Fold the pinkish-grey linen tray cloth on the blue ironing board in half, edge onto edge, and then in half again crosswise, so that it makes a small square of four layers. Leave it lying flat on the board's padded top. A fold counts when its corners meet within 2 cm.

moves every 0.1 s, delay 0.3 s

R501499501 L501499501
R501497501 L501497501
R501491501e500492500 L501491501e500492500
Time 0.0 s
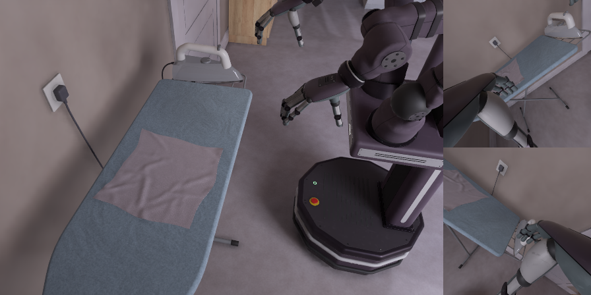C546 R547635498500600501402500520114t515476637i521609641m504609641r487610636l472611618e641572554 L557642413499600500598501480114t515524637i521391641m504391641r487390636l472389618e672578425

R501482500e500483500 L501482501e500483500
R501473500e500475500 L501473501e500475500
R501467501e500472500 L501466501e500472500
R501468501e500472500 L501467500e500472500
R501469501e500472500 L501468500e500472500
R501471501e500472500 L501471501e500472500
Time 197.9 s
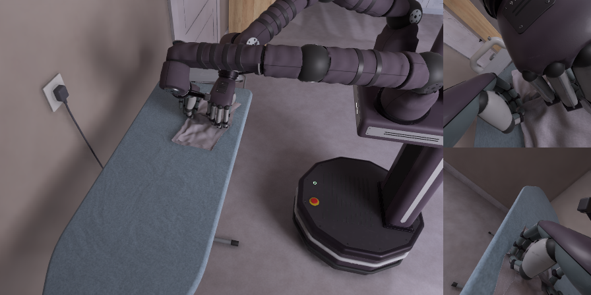C546 R501687459496600501472500404000t516539637i521552639m504552639r487551636l472554621e584600527 L472684469492600504479502402000t516461636i521446638m504446639r487447636l472445621e557616437

R502505502r500499500l500499500 Lt501492498
Rt501510497m500498500r500499500l500499500 Li499508498r500502500
R502504502 Lt501492498l500501500
Ri499492498r500499500l500499500 Lm501503499r500501500
Rt501511496i499491497m500498499r500499500l500499500 L501504499t501491497i500509497r500501500l500501500
Lm500504498l500501500
Rr500499500l500499500
Rm500498499 Lm500504499
hold
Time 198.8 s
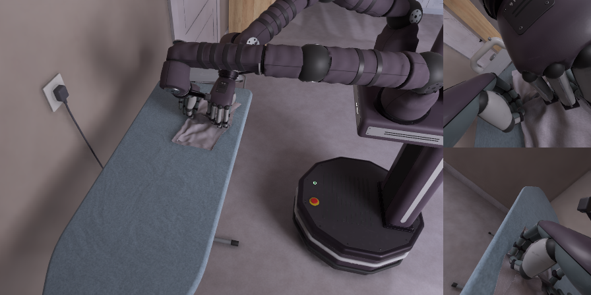C546 R501687459496600501472500404000t515539637i521552639m504550639r487548636l472550621e583600527 L472684469492600504479502402000t516461637i521447639m504448640r487451636l472448621e557616437

Lt501490497r500501500l500501500
R502501502500500500500 L502501499
R502498502 L502498499
R502494502 L502494500499499501500i499510497
R502490502 L502490500m500503498
R502485501 L502486500t500489497r500501500l500501500
R503483500 L503483500m500504499
R503482500499500500500 L503482501500499501500i499510496
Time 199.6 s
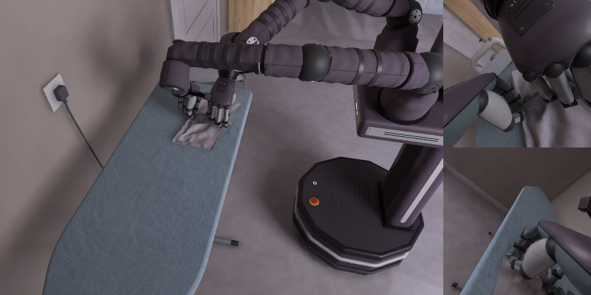C546 R501686460496600501472500404000t515539637i521551640m504550639r487548636l472550621e584599528 L472683468492600503480502402000t516461637i521448640m504450640r487452636l472450621e557614436

R502481500 L503481501t501488496r500501500l500501500
R502480500 L502479500i498511496m500504498
R502479499 L503479500499499501500r500501500l500501500
R503479499 L503478500r500501500
R503478499499500501500 L503478499499498501500i499512496l500501500
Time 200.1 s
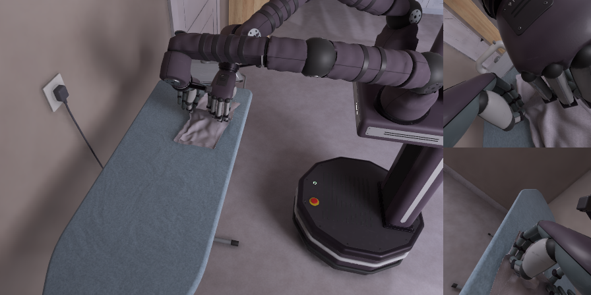C546 R502680460496600500472499404000t515539637i521551640m504550639r487548636l472550621e585596529 L472677468491600503481501402000t516461638i522447640m504451640r487454636l472451621e559611434

R503477499 L503478499
R503478499 L503477498500498501500t501487495
R503478498499500500500 L504478498m501504498r500501500
R503478497 L504478498500498501500
R502478497 L504479498
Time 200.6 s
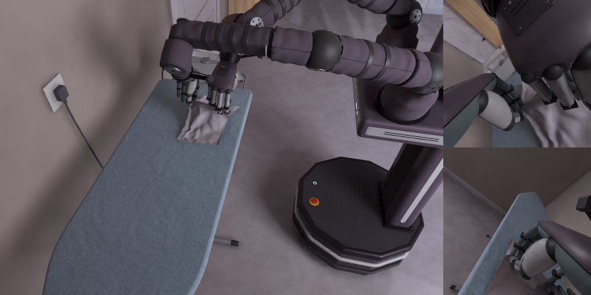C546 R502671459495600499472498404000t515539637i521551640m504550639r487548636l472550621e587593529 L472668468490599502483500402000t516461638i521448641m504452639r487455636l472452621e560605434

R503479497499500500500 L503479498499498501500
R503480497 L503479498
R503480498 L503480498499498501500
R503481498 L503481497
R503483498499500501500 L503483497500498501500
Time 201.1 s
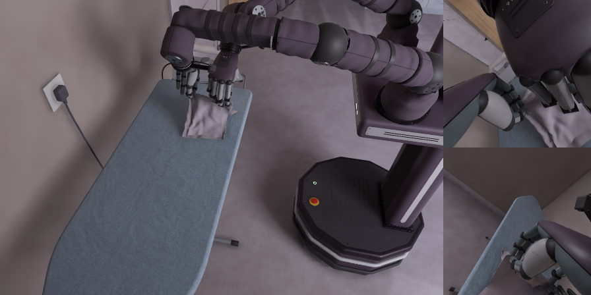C546 R503663457495600498472497404000t515539637i521551640m504550639r487548636l472550621e588590529 L473660466489599501485500401000t516461638i521448641m504452640r487456636l472453621e562600432

R502484497 L503485497
R502486497 L502486498500499501500
R502487497 L502487498500499501500
R502488498499500500500 L502488498499499501500
R502489498 L502489498
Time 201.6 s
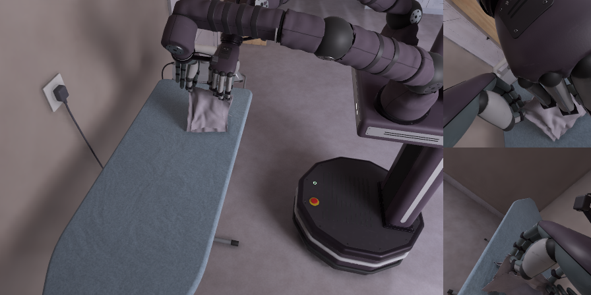C546 R503656456495600497472496404000t515539637i521551640m504550639r487548636l472550621e590588528 L474653465488599501487499401000t516461638i521448641m504452640r487456636l472453621e564596431

R502490498 L502490498499499501500
R502492498 L502491498
R502493499 L502492498500499501500
R502494499 L502494499
R501495500 L502495499500499500500
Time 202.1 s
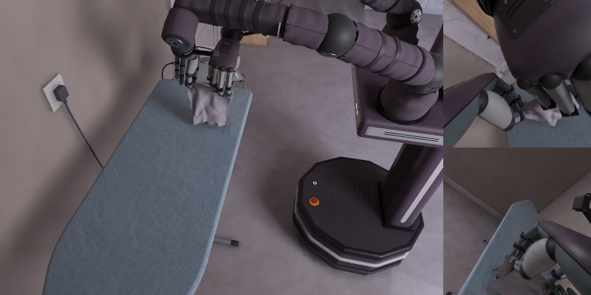C546 R503651455495600496472495404000t515539637i521551640m504550639r487548636l472550621e590587527 L474649464486599500488498401000t516461638i521448641m504452640r487456636l472453621e565594431

R501496500
L501497500
hold
hold
hold
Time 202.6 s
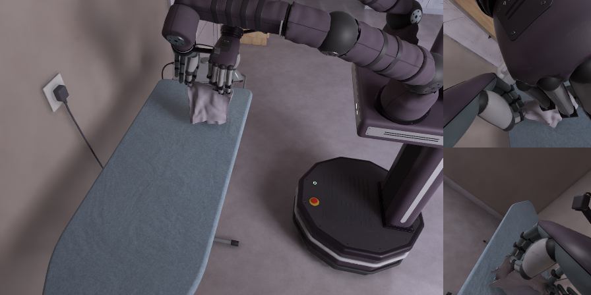C546 R503650454495600496472495404000t515539637i521551640m504550639r487548636l472550621e590587527 L474647463486599499490498401000t516461638i521448641m504452640r487456636l472453621e566593431

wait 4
L502499501
hold
hold
R502498499499499501500 L502499499
R502498498498499501500 L501499497500499501500
R501498495496499502500 L501499493498499501500
